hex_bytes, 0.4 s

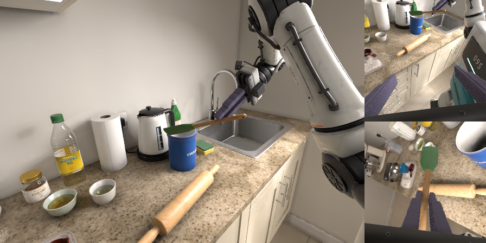R 110 193 532, -71 61 -36, 40 77 50, 16. L 22 149 -67, 10 53 84, 96 -26 6, 128. Camera 464, -1 35 94, 100 4 0

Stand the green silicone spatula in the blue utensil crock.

92675D7678028F6B98FFF800800800800800800000
